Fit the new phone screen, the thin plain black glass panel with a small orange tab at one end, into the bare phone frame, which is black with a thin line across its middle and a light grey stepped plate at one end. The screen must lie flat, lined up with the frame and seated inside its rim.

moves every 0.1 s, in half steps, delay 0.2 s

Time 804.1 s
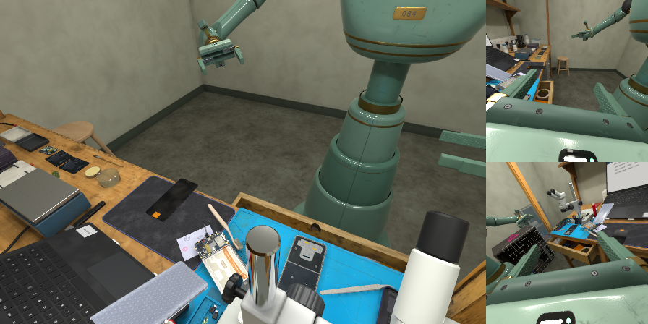C540 R482567443526512404404515476110e522516511 L588575344418507557558516580110e658535371

hold
R500502500 L500502500
R500510500e496508502 L500512500e509510494
R500522500e495518504 L500522500e516522491
R500534500e495530504 L501534498e517534492
R500544500e494536501 L501544498e513538492
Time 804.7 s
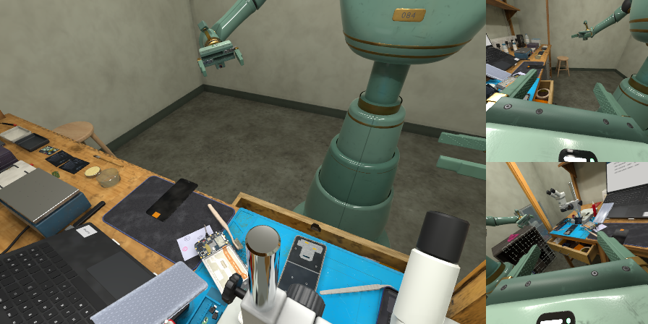C540 R482569443526512404404516476110e522517511 L588577344418507557558516580110e658536370

R502552501e493542496 L500552500e507540490
R500554500e493544493 L500554500e502540489
R500546500e495542497 L500548500e504542493
R500542500e497540501 L502542501e509544497
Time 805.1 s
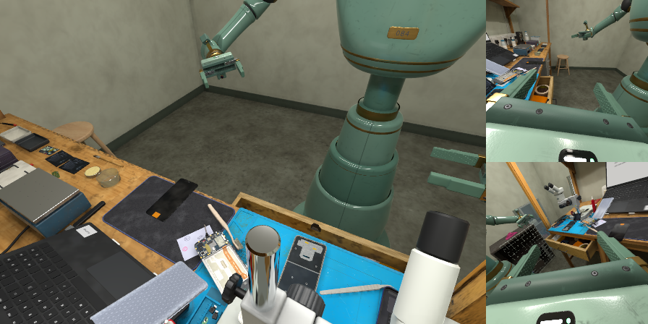C540 R482579443526512404404516476110e521524511 L588587344418506557558516580110e661544368

R500542500e497538501 L502540501e511542498
R502544501e498540499 L502544501e508542496
R500542500e498540499 L500544500e505542496
R500542500e498540499 L501542498e505542496
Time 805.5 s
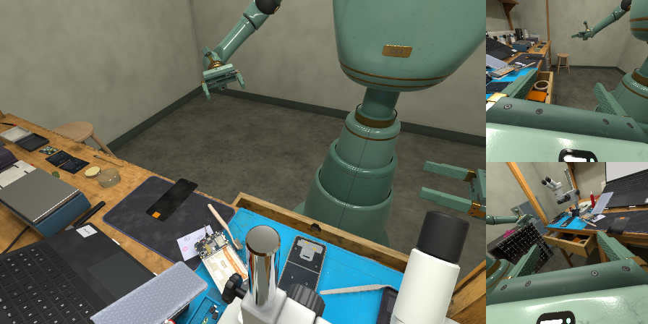C540 R482588443526512404404516476110e520533511 L588596344418506557558516580110e662553367

R500542500e497538498 L501542498e505542496
R500538500e498536499 L500540500e509542497
R500540500e498538499 L500542500e509542497
R502544501e498540496 L500544500e508544496
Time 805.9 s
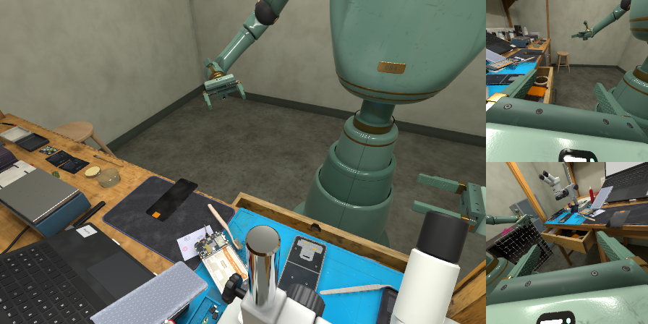C540 R482598443526512404404516476110e519542510 L588606344418506557558516580110e663562366

R500544500e498540496 L500542500e509544497
R500542500e498538499 L500540500e512544496
R500542500e498538499 L500542500e512544496
R500538500e500538500 L500538500e515542496
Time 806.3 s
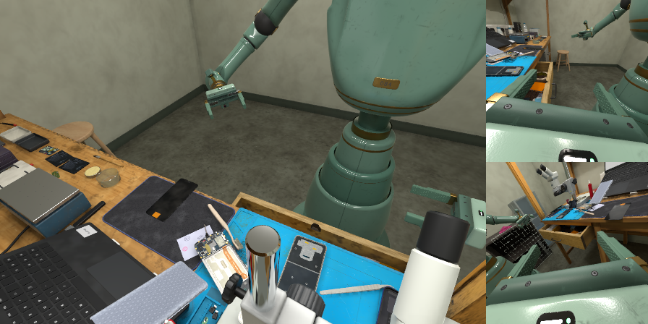C540 R482606443526512404404516476110e519550510 L588614344418506557558516580110e665571365

R500528500e501532503 L500528500e519538496
R500516500e501520503 L503516499e515524496
Le508506496
R502502501 L500502500
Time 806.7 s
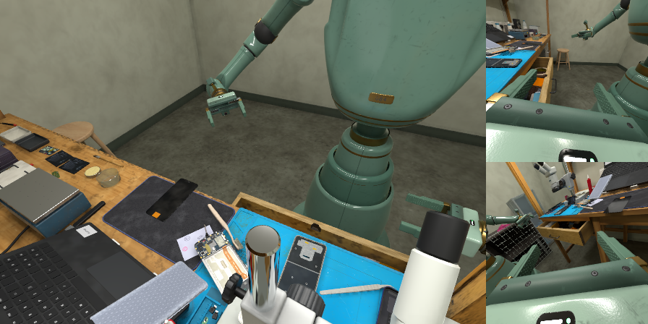C540 R482614443526512404404515476110e518558510 L588622344418506557558516580110e668580364

hold
hold
hold
R494512491504502501500
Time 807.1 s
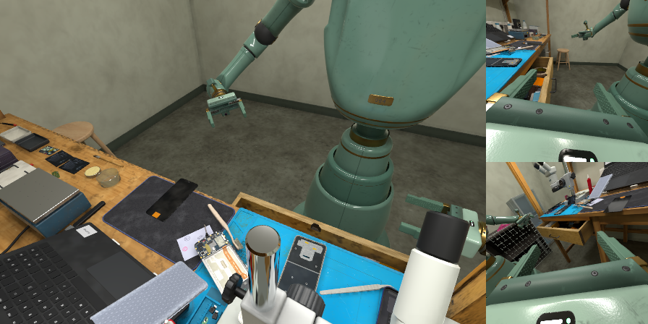C540 R482614443526512404404515476110e519559510 L588622344418506557558516580110e669581363

R485524476512506501497
R475534455519512501500
R466536436526516501500
R457528421532518499500
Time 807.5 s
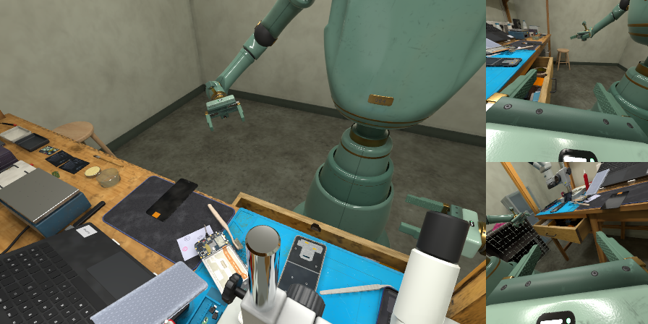C540 R480617440524516404404516479107e518560509 L588622344418506557558516580110e669581363

R450514409535520502496
R449500404537520503500
R451486405538522501500
R454476407536522500500
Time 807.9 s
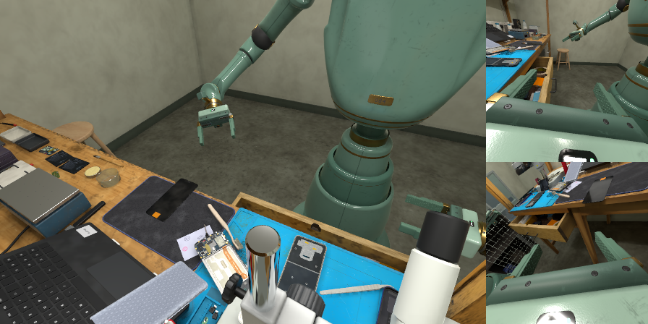C540 R471623421511539409402519496103e515562505 L588622344418506557558516580110e669581363

R456470411535522502497
R463470422529518503500
R470472437522514503500
R474472449521514502500
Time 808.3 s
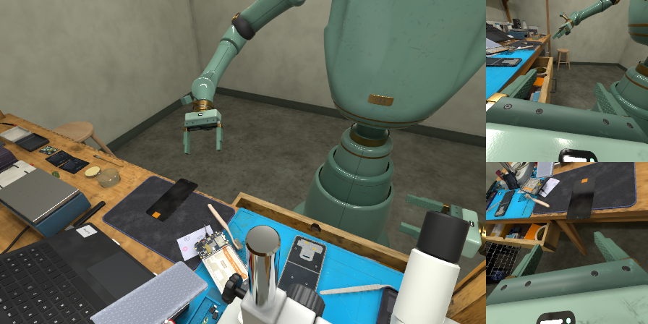C540 R462619402498562421403518516100e497551500 L588622344418506557558516580110e669581363

R469472448523514501500
R463472440527518499500
R462476431532520499497
R458478422533522501500
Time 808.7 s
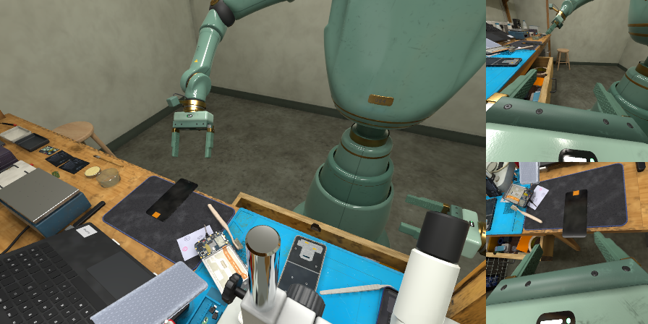C540 R456614389491574433405514527100e481537487 L588622344418506557558516580110e669581363

R456486418533522501500
R460504423531520501500
R468520436526516501496
R480526458516508501500
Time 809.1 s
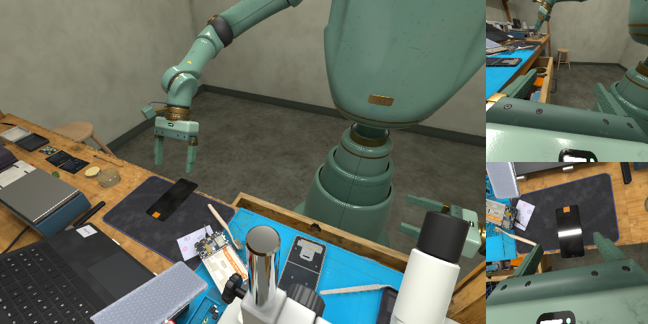C540 R447611372483587454410505543097e479547469 L588622344418506557558516580110e669581363

R488524478507502500500
hold
R500504500
hold
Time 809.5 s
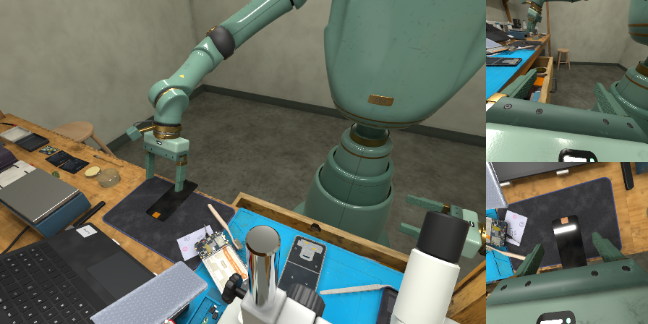C540 R443616363481591464412500548093e479551450 L588622344418506557558516580110e669581363

hold
hold
R499516497500500500496
R499534494500500500493
R497552493
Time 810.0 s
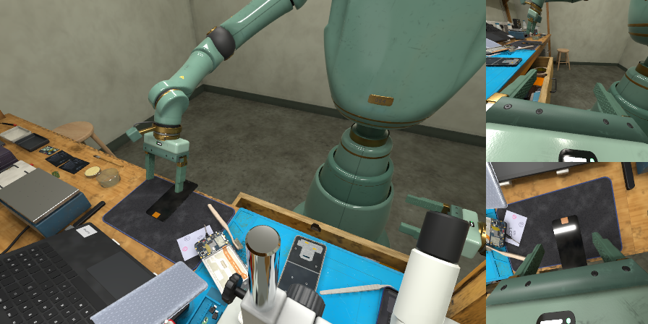C540 R443616363481591464412500548093e480552450 L588622344418506557558516580110e669581363

R497562493500498500497
R498554496
R500538500501500503496
R501524503
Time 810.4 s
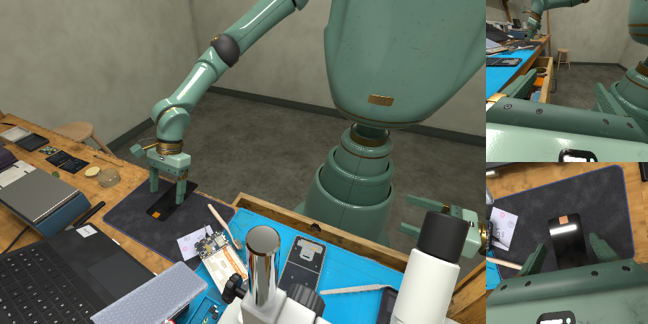C540 R443627362482592464412501547083e483556445 L588622344418506557558516580110e669581363

R502516501500500500500
R500508500
hold
hold
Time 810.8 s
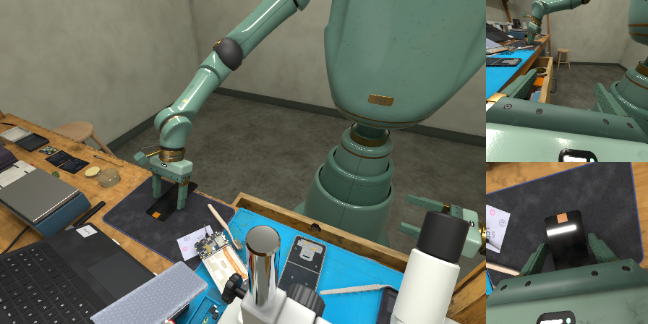C540 R443631362481591464412500547079e485558443 L588622344418506557558516580110e669581363

R499506502
R499504502502500501495
R500502500
R499502502501500503495
hold
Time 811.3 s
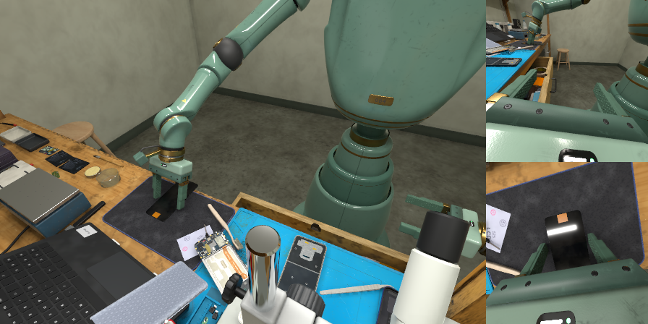C540 R443632361482591464412501547074e485558442 L588622344418506557558516580110e669581363

R498504503502500501495
hold
R499502502502500501495
R499498502
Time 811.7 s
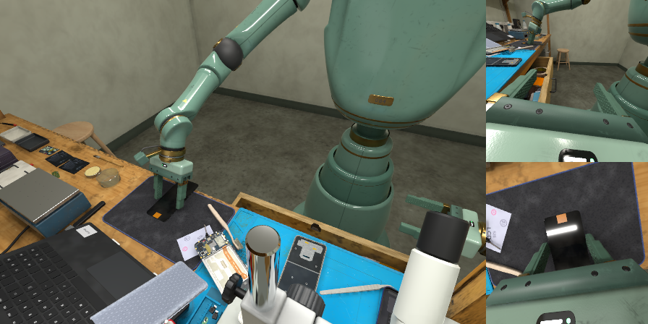C540 R443631361481591464412501547070e485558443 L588622344418506557558516580110e669581363

R499492502
R499482502
R503472499
R511464495
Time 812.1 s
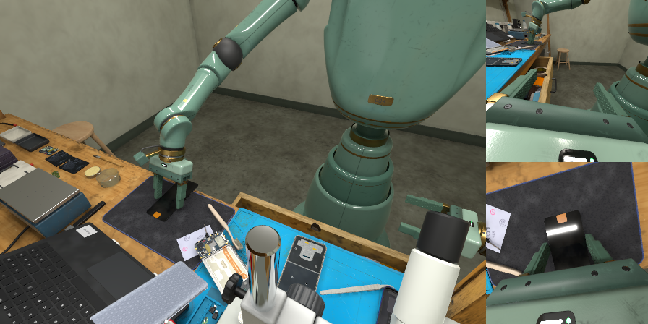C540 R443631362481591464412500547069e484558443 L588622344418506557558516580110e669581363

R517458489
R518464488
R518476488
R510486492
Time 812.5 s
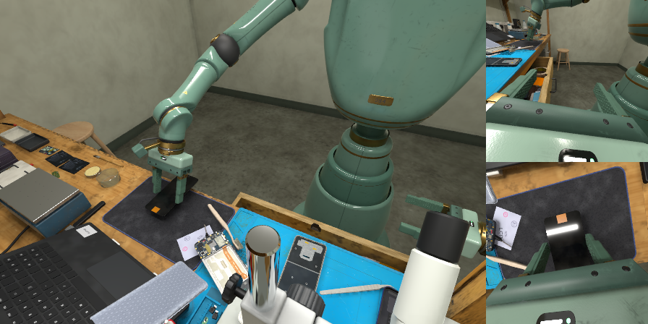C540 R444625361481591464412499547069e482555445 L588622344418506557558516580110e669581363

hold
hold
hold
R514496490
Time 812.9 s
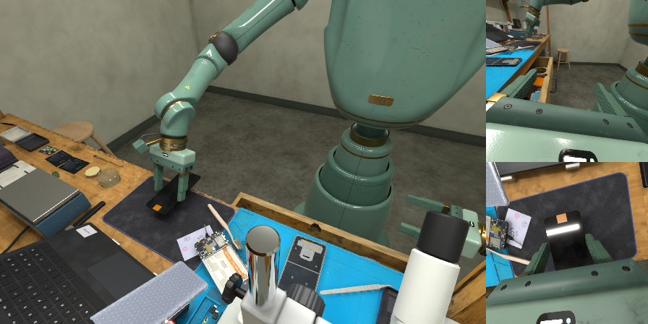C540 R447621359481591464411500547069e482554445 L588622344418506557558516580110e669581363

R529494478
R548490464
R564488454
R576486443e501492462
